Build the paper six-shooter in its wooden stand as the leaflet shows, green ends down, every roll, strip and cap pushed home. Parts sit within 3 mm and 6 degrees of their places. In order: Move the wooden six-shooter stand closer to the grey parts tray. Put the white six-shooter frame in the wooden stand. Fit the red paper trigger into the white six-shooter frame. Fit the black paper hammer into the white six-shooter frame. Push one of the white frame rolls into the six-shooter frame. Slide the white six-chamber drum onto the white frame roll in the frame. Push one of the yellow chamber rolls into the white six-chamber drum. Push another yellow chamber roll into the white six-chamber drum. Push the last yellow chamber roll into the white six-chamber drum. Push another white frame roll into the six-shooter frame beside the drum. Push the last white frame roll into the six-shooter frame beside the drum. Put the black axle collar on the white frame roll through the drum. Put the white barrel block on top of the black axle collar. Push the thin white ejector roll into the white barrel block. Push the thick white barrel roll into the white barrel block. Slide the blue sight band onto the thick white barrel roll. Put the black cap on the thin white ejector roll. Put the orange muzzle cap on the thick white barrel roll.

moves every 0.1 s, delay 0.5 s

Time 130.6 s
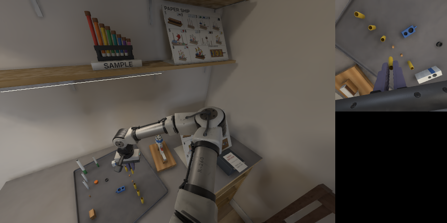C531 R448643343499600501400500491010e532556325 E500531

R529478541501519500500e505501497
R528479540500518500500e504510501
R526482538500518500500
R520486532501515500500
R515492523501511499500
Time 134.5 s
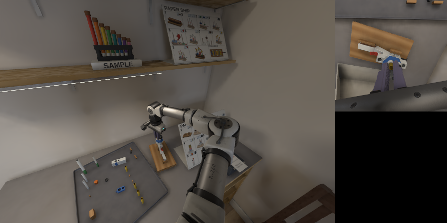C531 R479634388501600505421498561010e542562322 E500531

R499496499
R498488498
R492488494e497490499
R483497487499500500500
R472506480499499500511
R463511473499499500500
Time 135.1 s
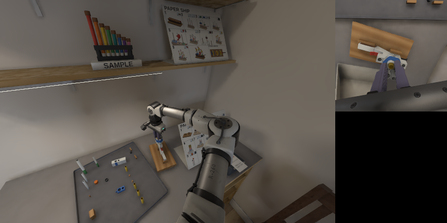C531 R479634388501600505421498561017e542562322 E500531

R459513469499499500500e484500509
R459513469499499500500e483500509
R459513469498499501500e480501510
R458514469498499501500
R458514470499499500500
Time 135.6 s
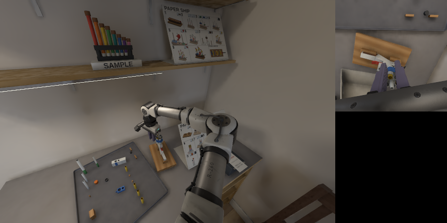C531 R469632381501600504420498561017e539560322 E500531

R458515470499499500500
R464518473
R473522480499499500500e477511509
R482524487e485510506
R491523494e492511504
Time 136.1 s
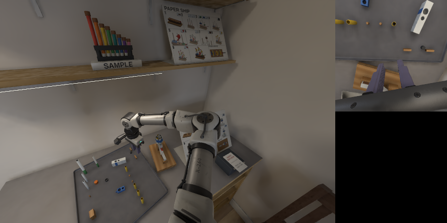C531 R447639364500600502419499559028e529561328 E500531

R497517498e498509502
Re499504501
hold
hold
R500500500
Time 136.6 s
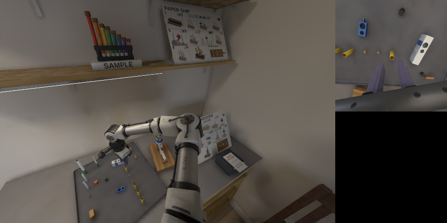C531 R431651353501600500419500558028e516566333 E500531

R500505501500500501492
R501514504
R502519504
R502520501
R501514500
R500506500
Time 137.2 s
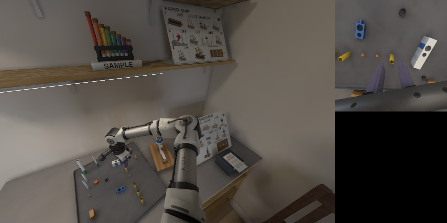C531 R431654353501600500419500558028e515569334 E500531

hold
R500500500
R500500500500500500494
hold
hold
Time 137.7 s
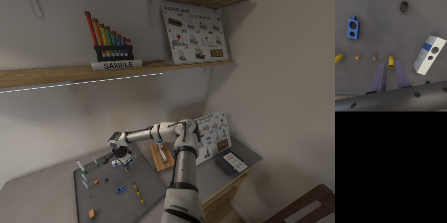C531 R432662354500600500419500558020e515574335 E500531

hold
R500500500500500500496
hold
hold
hold
R500486500e499489499
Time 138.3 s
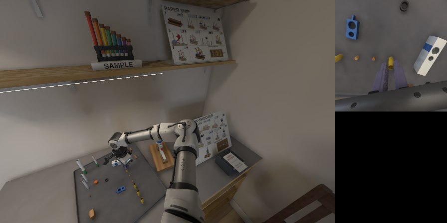C531 R432663354500600500419500558014e515575335 E500531

R501471501500500500496e503481497
R505461503500502500504e507477495
R511458507499506500500e512477493
R521461514499512500500
R530468520500517499500
R535474524500521499500
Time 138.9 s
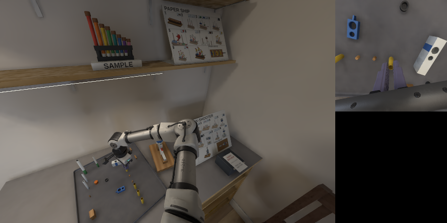C531 R432660354500600500419500558011e515573334 E500531

R537477526500522500500e522486488
R539478526500522500500e522486487
R540477527500522500500e520488487
R539477527500522500500e517489488
R539476527500522500500e515493490
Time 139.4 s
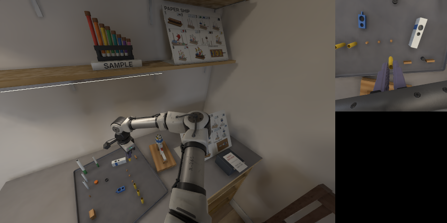C531 R440640360500600500429500571010e523561330 E500531

R538476526500522500500e515502493
R537477526500522499500e512503494
R535481525500521499500e507498495
R531486523500519500500e504496496
R525497517500515500500
